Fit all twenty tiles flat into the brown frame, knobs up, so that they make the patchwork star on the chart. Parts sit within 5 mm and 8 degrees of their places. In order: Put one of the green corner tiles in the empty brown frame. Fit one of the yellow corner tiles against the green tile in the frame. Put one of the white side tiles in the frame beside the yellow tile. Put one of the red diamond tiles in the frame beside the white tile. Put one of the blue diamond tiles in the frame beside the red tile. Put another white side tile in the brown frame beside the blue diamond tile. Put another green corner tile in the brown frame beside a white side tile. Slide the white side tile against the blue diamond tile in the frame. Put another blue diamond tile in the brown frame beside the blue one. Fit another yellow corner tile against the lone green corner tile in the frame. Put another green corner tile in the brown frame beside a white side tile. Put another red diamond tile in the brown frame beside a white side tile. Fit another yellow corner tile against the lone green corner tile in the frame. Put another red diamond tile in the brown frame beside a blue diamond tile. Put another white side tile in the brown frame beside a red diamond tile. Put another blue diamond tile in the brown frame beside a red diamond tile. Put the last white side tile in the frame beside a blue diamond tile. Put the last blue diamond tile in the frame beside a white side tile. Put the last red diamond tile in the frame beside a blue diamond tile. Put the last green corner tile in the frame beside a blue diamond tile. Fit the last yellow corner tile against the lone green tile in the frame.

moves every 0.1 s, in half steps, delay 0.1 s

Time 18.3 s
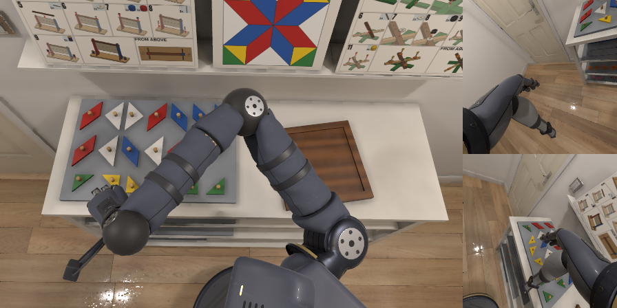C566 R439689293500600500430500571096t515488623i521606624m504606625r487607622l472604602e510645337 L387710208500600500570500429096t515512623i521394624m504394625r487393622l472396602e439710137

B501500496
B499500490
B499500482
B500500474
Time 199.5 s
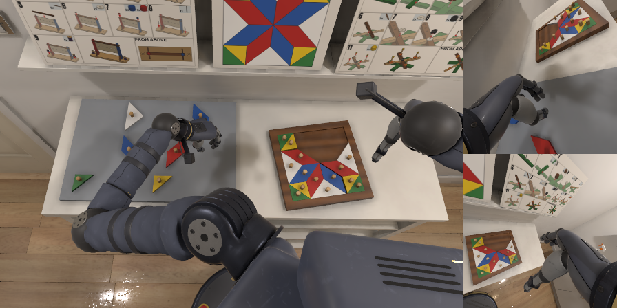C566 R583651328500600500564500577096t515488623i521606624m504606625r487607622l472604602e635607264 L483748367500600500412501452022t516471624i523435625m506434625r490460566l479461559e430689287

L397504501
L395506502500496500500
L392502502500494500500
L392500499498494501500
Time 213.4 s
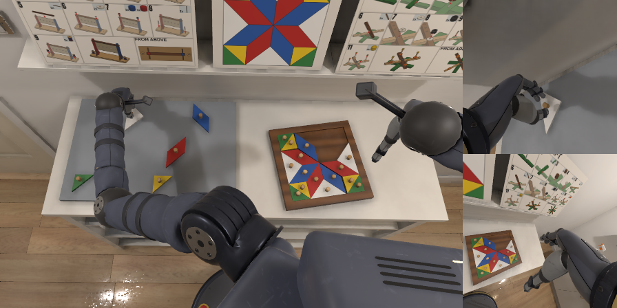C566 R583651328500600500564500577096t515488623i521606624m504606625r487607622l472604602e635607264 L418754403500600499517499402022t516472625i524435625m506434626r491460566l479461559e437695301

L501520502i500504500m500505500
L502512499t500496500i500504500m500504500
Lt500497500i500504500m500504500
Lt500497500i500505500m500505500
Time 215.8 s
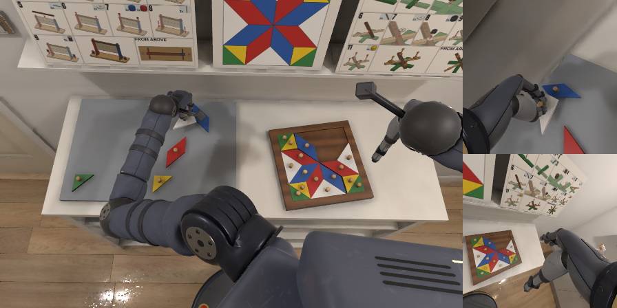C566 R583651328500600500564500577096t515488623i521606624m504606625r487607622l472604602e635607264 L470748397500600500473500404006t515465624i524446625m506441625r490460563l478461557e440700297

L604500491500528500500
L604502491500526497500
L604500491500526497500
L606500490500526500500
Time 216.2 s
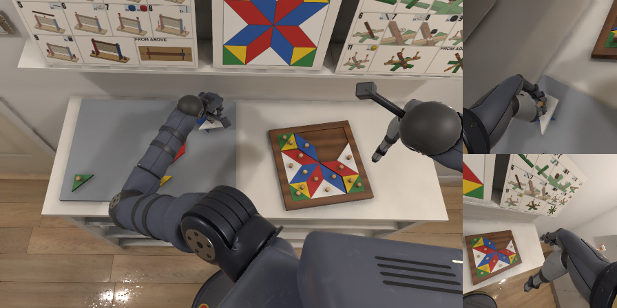C566 R583651328500600500564500577096t515488623i521606624m504606625r487607622l472604602e635607264 L493748394500600500454500411006t515465624i524446625m506441625r490460563l478461557e444702302

L607500488500526500500
L606502487499526498500
L601498488499528498500
L601494491502528499500
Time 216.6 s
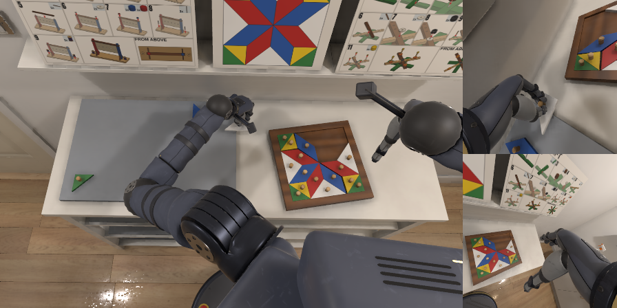C566 R583651328500600500564500577096t515488623i521606624m504606625r487607622l472604602e635607264 L517749392499600500437499423006t515465624i524446625m506441625r490460563l478461557e451704311

L603494490502526499500
L604498485499526498500
L606500484499526498500
L606500484502526499500
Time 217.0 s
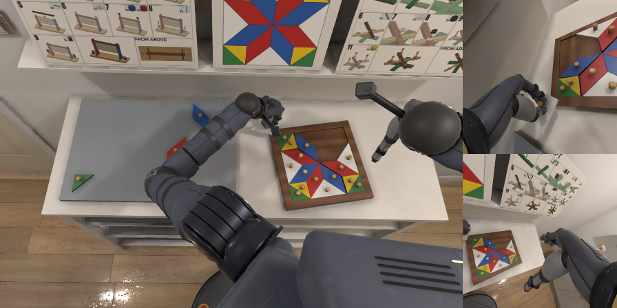C566 R583651328500600500564500577096t515488623i521606624m504606625r487607622l472604602e635607264 L540748389499600500422499437006t515465624i524446625m506441625r490460563l478461557e462706320

L604500485502526499500
L604500488499526498500
L599500488499524498500
L589500489502522499500
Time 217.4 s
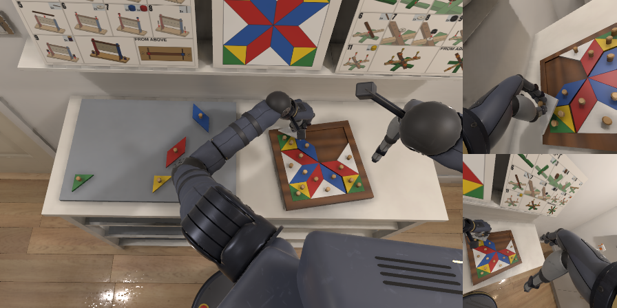C566 R583651328500600500564500577096t515488623i521606624m504606625r487607622l472604602e635607264 L563748386500600500411500454006t515465624i524446625m506441625r490460563l478461557e477709327

L570502492502518499500
L550504496500514500500
L530508498500508500500
L516512500
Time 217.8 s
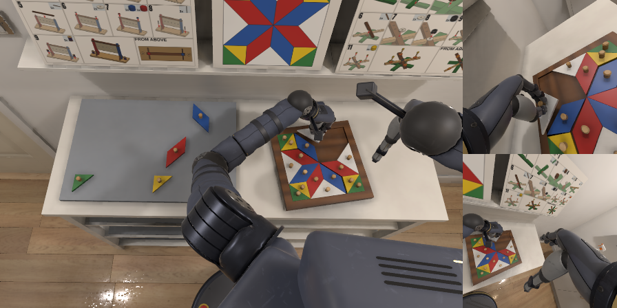C566 R584651328500600500564500577096t515488623i521606624m504606625r487607622l472604602e635607264 L578749385499600500406499466006t515465624i524446625m506441625r490460563l478461557e490708332

L508516501502502499500
L503518500
L500516500
L498512501
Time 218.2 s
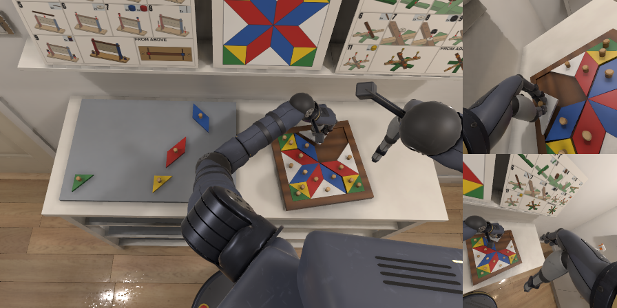C566 R583651328500600500564500577096t515488623i521606624m504606625r487607622l472604602e635607264 L579753385500600500406500467006t515465624i524446625m506441625r490460563l478461557e493709331

L498506501
L498504501
hold
L498500501
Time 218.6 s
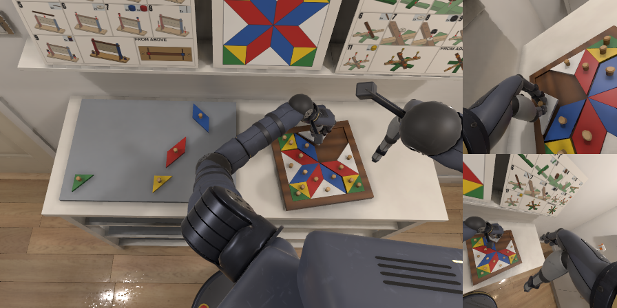C566 R583651328500600500564500577096t515488623i521606624m504606625r487607622l472604602e635607264 L579754385500600500406500467006t515465624i524446625m506441625r490460563l478461557e493709331

hold
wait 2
L500504500
L498508501500502500500
L500514500
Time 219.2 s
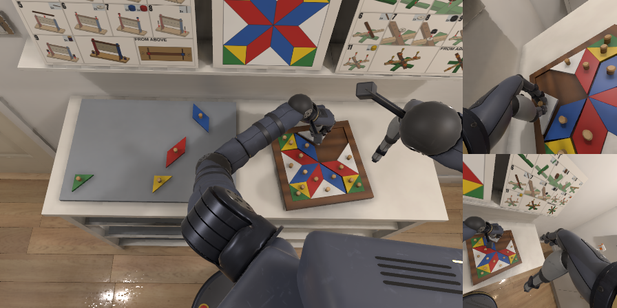C566 R583651328500600500564500577096t515488623i521606624m504606625r487607622l472604602e635607264 L579755386500600500406500467006t515465624i524446625m506441625r490460563l478461557e493709331

L500514500
L494510502
L488504505
L484502506
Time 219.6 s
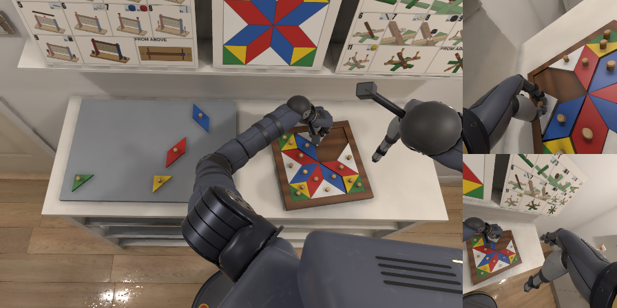C566 R584651328500600500564500577096t515488623i521606624m504606625r487607622l472604602e635607264 L578757386500600500405500468006t515465624i524446625m506441625r490460563l478461557e493709331

L483500505
hold
L496502501i499500500
Lt500499500i500501500m500501500
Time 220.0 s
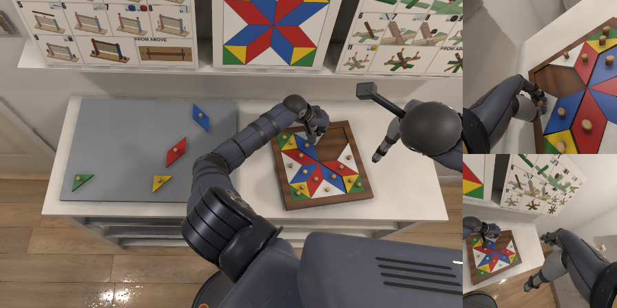C566 R584651328500600500564500577096t515488623i521606624m504606625r487607622l472604602e635607264 L575757387500600501405500468006t515464624i524445625m506441625r490460563l478461557e491709331

L500502500t500501500i500499500m500499500
Lt500503500i500499500m500497500
Lt500504500i500497500m500496500
Lt500505500i500496500m500495500
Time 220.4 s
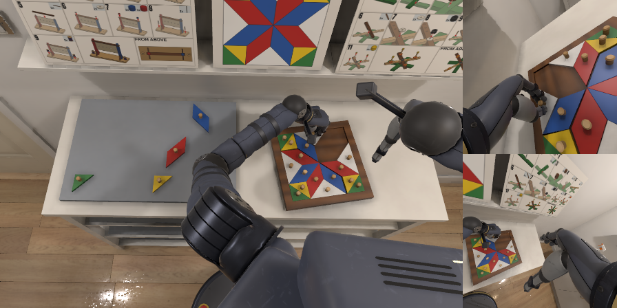C566 R584651328500600500564500577096t515488623i521606624m504606625r487607622l472604602e635607264 L575758387500600500405500468010t515466624i524443626m506440625r490460563l478461557e491709331

L502500499t500505500i500491499m500496500r500500502l500500501
Ll500500502
Li500495500r500500502
L500496500r500500502
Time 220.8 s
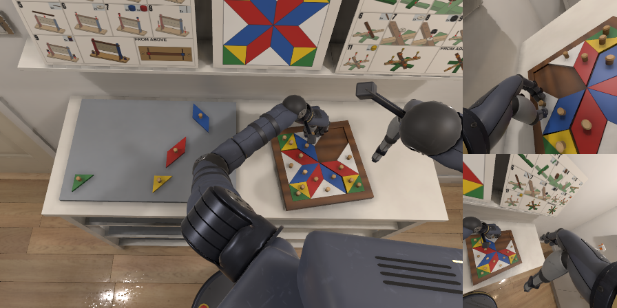C566 R583651328500600500564500577096t515488623i521606624m504606625r487607622l472604602e635607264 L575758387500600500405500468021t515471624i524435625m506435626r490460564l478461558e491709331

L500490500l501500501
L498482501
L496476501500498500500
L484472503500494500500
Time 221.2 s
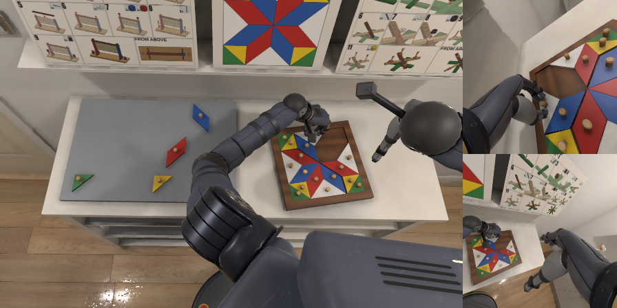C566 R583651328500600500564500577096t515488623i521606624m504606625r487607622l472604602e635607264 L575755387500600500405500468022t515472624i524434625m506435626r490460566l479461559e490709331

L467474505498490501500
L448478508500484500500e463502488
L433480511500478500500
L417484515500474500500
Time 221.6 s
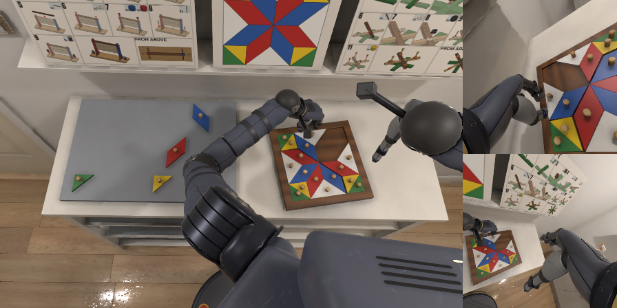C566 R584651328500600500564500577096t515488623i521606624m504606625r487607622l472604602e635607264 L567750388500600500409500458022t515472624i524434625m506435626r490460566l479461559e485709330

L407492515500470500500
L403496514500468500500
L400496513500468500500
L401498515498468501500
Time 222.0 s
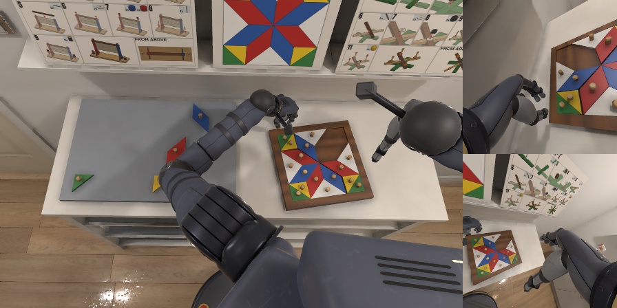C566 R583651328500600500564500577096t515488623i521606624m504606625r487607622l472604602e635607264 L546748392500600501421501438022t515472624i524434625m506435626r490460566l479461559e470708325

L404500515498470501500
L404502515500470500500
L401502518500468500500e461496465
L400502519498468501500
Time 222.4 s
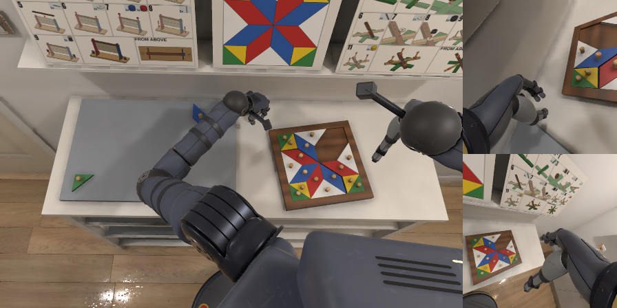C566 R584651328500600500564500577096t515488623i521606624m504606625r487607622l472604602e635607264 L524748395501600500438500421022t515472624i524434625m506435626r490460566l479461559e457705317

L400502516500468503500
L398500515501468502500
L399502512500468500500
L403506511500470500500
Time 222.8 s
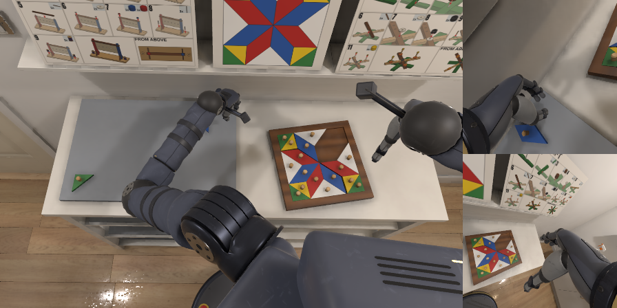C566 R583651328500600500564500577096t515488623i521606624m504606625r487607622l472604602e635607264 L501748399501600500460500408022t515472624i524434625m506435626r490460566l479461559e450704310

L414512512500474503500
L429514510500478503500
L446512508500482500500
L463510506500488500500
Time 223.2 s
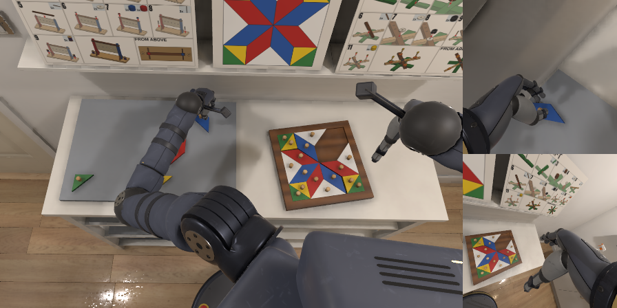C566 R583651328500600500564500577096t515488623i521606624m504606625r487607622l472604602e635607264 L483750401500600500478500402022t515472624i524434625m506435626r490460566l479461559e446703304

L480508504501494502500
L491506502
L499502498500498500500
hold
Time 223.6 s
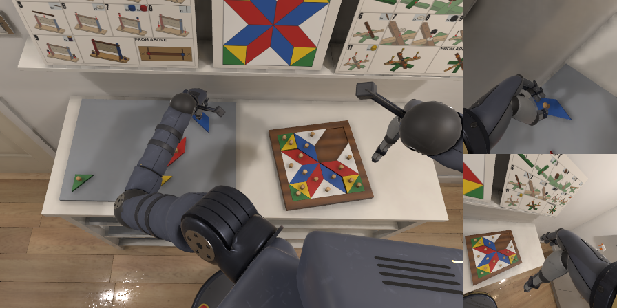C566 R583651328500600500564500577096t515488623i521606624m504606625r487607622l472604602e635607264 L479752402500600500482500402022t515472624i524434625m506435626r490460566l479461559e446704303

hold
hold
L501500502
hold
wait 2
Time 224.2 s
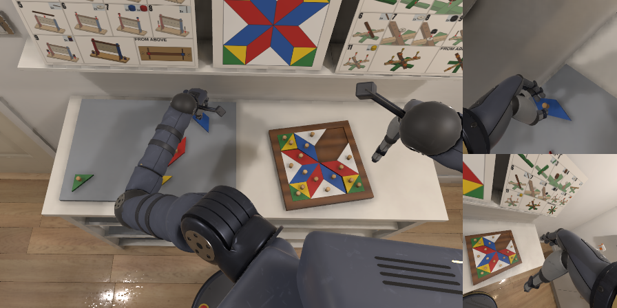C566 R583651328500600500564500577096t515488623i521606624m504606625r487607622l472604602e635607264 L479752402500600500483500401022t515472624i524434625m506435626r490460566l479461559e446704303

L500510500
L500522503t500496500i500504500m500505500
L500524503t500495500i500505500
L498518501i500505500m500506500
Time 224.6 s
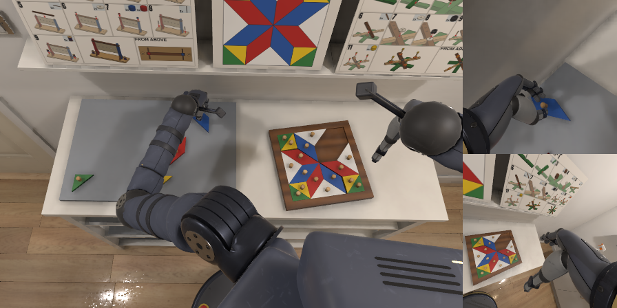C566 R583651328500600500564500577096t515488623i521606624m504606625r487607622l472604602e635607264 L479755403500600500483500401018t515470624i524436625m507437626r490460566l479461559e447704303

L500510500t500496500i500505500m500506500
Lt500496500i500505500m500506500
Lt500496500i500505500m500503500
Lt500501500i500505500m500500499
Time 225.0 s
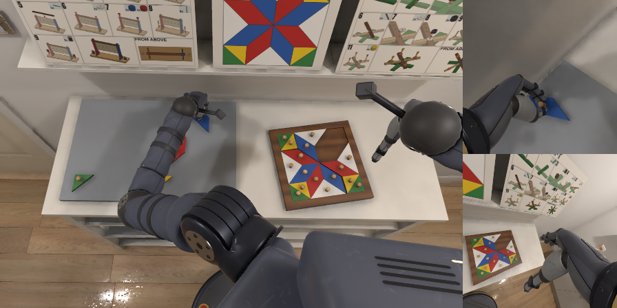C566 R583651328500600500564500577096t515488623i521606624m504606625r487607622l472604602e635607264 L479757403500600500483500401009t515466625i524443626m507443626r490460566l479461559e448705303

Li500506500
Lt500496499i499501500m500504499
L500498500t500494499i499500499m500505499r500500499l500500499
L500490500r500500498l500500498
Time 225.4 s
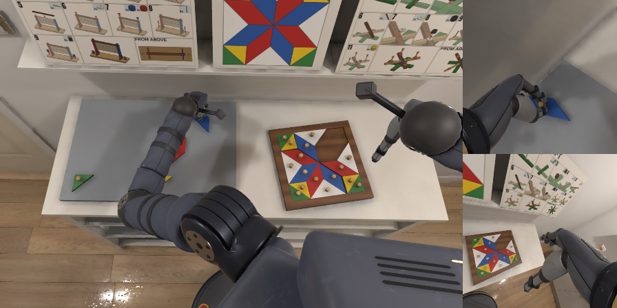C566 R583651328500600500564500577096t515488623i521606624m504606625r487607622l472604602e635607264 L479757403500600500483500401007t515467625i524447626m507443626r490460566l479461559e448705303

L500480500r500500497
L501472502r500499498
L506468500498502501500i500501500l500500499
L516470497498508501500
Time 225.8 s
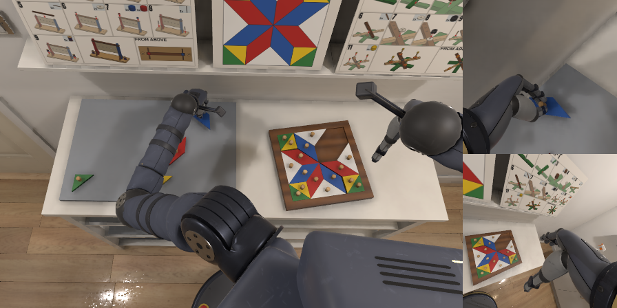C566 R583651328500600500564500577096t515488623i521606624m504606625r487607622l472604602e635607264 L479752403500600500483500402006t515466625i524446625m507443626r490459563l479461557e447704304

L530476492500512500500
L555486486500518500500
L575494482500524500500
L589498477500530500500
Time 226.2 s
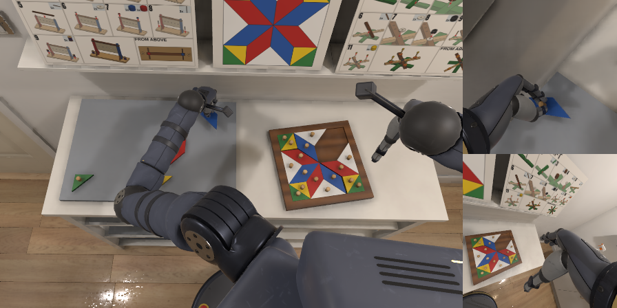C566 R583651328500600500564500577096t515488623i521606624m504606625r487607622l472604602e635607264 L488748401500600500472500404006t515466625i524446625m507443626r490459563l478461557e446703305

L595498472500534500500
L594498473499534498500
L592500475499532498500
L594498476500532497500
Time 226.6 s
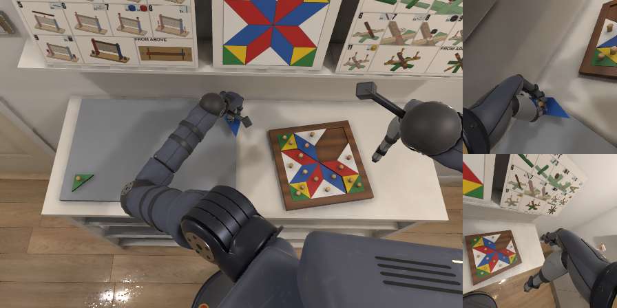C566 R583651328500600500564500577096t515488623i521606624m504606625r487607622l472604602e635607264 L509748395499600500449499414006t515466625i524446625m507443626r490459563l478461557e449703309

L594496476502534499500
L597496474500534500500
L600498471499534498500
L598502472499534498500
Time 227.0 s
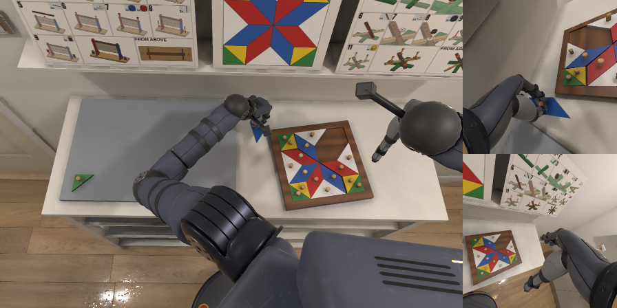C566 R583651328500600500564500577096t515488623i521606624m504606625r487607622l472604602e635607264 L531748389500600500428500430006t515466625i524446625m507443626r490459563l478461557e455705316

L598502472500532500500
L600500471502532499500
L600500471500534497500e566516524
L598500472499534498500
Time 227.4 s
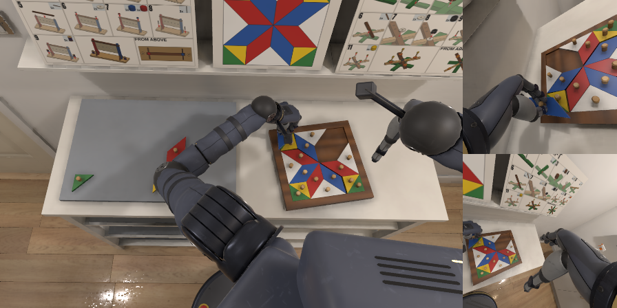C566 R583651328500600500564500577096t515488623i521606624m504606625r487607622l472604602e635607264 L553748383500600500413500451006t515466625i524446625m507443626r490459563l478461557e467707324

L597500474500532500500
L596500476500532500500
L595500478499532498500
L588500479500530497500
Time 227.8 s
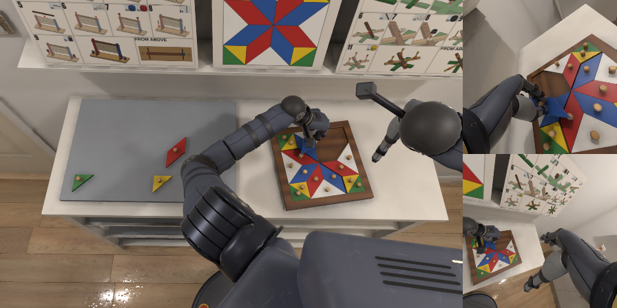C566 R583651328500600500564500577096t515488623i521606624m504606625r487607622l472604602e635607264 L574748377499600500403499475006t515466625i524446625m507443626r490459563l478461557e483709329

L578502479502528499500
L561504484500522500500
L540506488500516500500
L525508492502510499500
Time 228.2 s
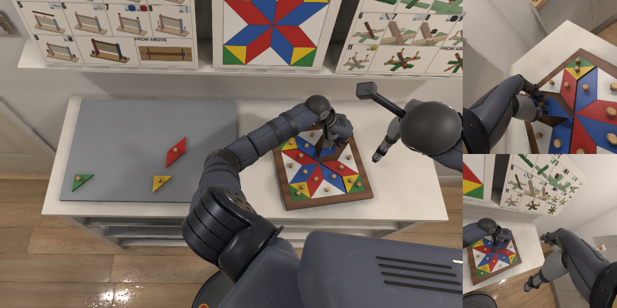C566 R584651328500600500564500577096t515488623i521606624m504606625r487607622l472604602e635607264 L590749373499600500400499494006t515466625i524446625m507443626r490459563l478461557e498708333

L514510495
L504516499499502498500
L499520498
L499516498
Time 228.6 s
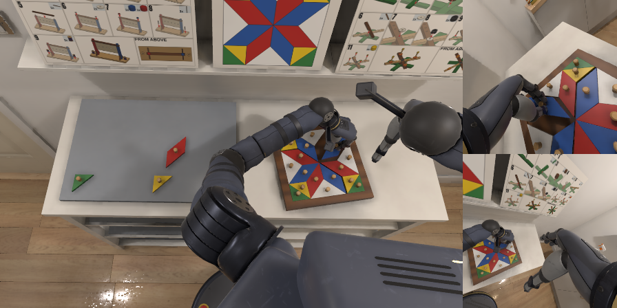C566 R583651328500600500564500577096t515488623i521606624m504606625r487607622l472604602e635607264 L593752373500600500400500498006t515466625i524446625m507443626r490459563l478461557e502708333

L500512497
L502508499
hold
L500500500
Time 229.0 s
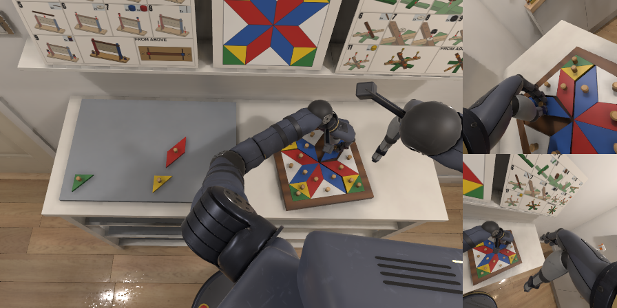C566 R584651328500600500564500577096t515488623i521606624m504606625r487607622l472604602e635607264 L593755372500600500400500498006t515466625i524446625m507443626r490459563l478461557e502708333

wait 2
L503500500501508502500
L503502500501514502500
L501504502500510500500
L498506501
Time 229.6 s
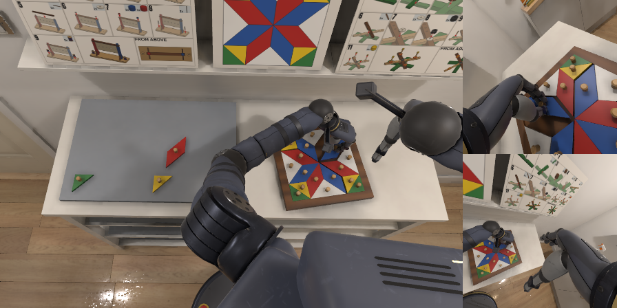C566 R583651328500600500564500577096t515488623i521606624m504606625r487607622l472604602e635607264 L593755372500600500400500503006t515466625i524446625m507443626r490459563l478461557e503707333

L498508501
L499510498
L502506493500502500500
L505504490500504500500
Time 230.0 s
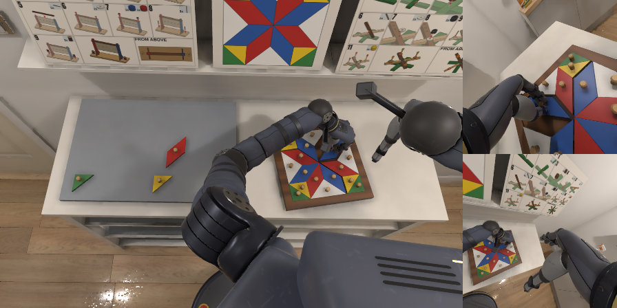C566 R583651328500600500564500577096t515488623i521606624m504606625r487607622l472604602e635607264 L593757373500600500400500505006t515466625i524446625m507443626r490459563l478461557e503708333

L508502491500506500500
L508502493
L505500496500502500500
Lt499497499m499503499
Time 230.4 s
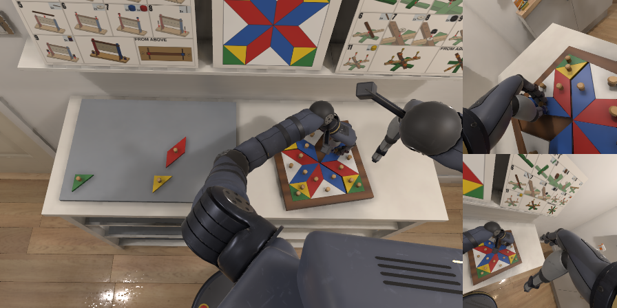C566 R584651328500600500564500577096t515488623i521606624m504606625r487607622l472604602e635607264 L594758371500600500400500508006t515466625i524446625m507443626r490459563l478461557e504708333

Lt500499500i500499500m500501500
L499502498t500501500m500499500
Lt500502500i500497500m500498500
Lt500503500i500496500m500496500
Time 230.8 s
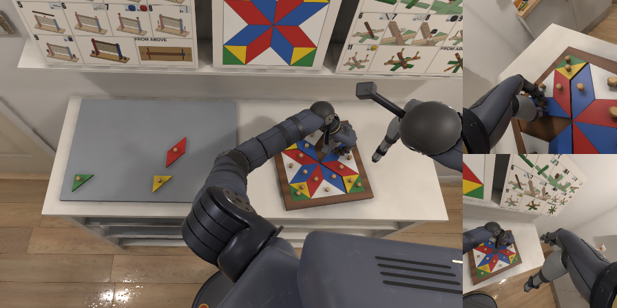C566 R584651328500600500564500577096t515488623i521606624m504606625r487607622l472604602e635607264 L594758371500600500400500508008t515467625i524445625m507443626r490459563l478461557e504708333

Lt500504500i500495500m500495500
Lt500505499i500491500m500492499r500500501l500500501
Lt500503499m500495499r500500502l500500502
hold
